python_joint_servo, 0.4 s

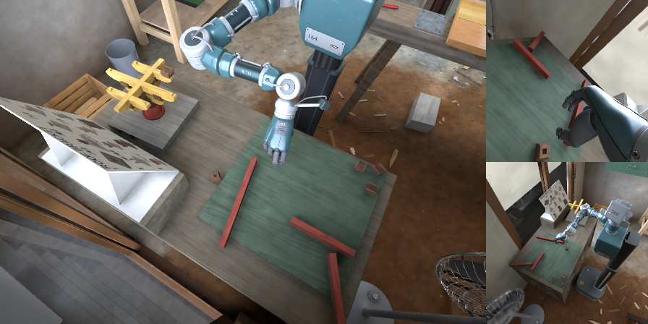R joints 74 23 -88 120 39 -85 79, 447 91 977, -1 2 -100, 95 32 0, 41, tips 15 19 124, 24 75 125, 6 75 125, -10 40 66, -21 39 59. Torso joints 744. Base. Camera 855 235 1707, -38 -28 -88, -58 81 0
arm.servo_j([1.285, 0.406, -1.528, 2.102, 0.681, -1.481, 1.371])
arm.gripper.move(0.041)
arm.move_thumb(0.015, 0.019, 0.124)
arm.move_index(0.024, 0.075, 0.125)
arm.move_middle(0.006, 0.075, 0.125)
arm.move_ring(-0.010, 0.040, 0.066)
arm.move_little(-0.021, 0.039, 0.059)
torso.move(0.744)
base.move(0.000, 0.000, 0.000)

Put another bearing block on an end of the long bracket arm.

arm.servo_j([1.164, 0.681, -1.452, 2.149, 0.886, -0.985, 1.097])
arm.gripper.move(0.052)
arm.move_thumb(0.015, 0.014, 0.124)
arm.move_index(0.023, 0.080, 0.125)
arm.move_middle(0.006, 0.080, 0.125)
arm.move_little(-0.021, 0.039, 0.060)
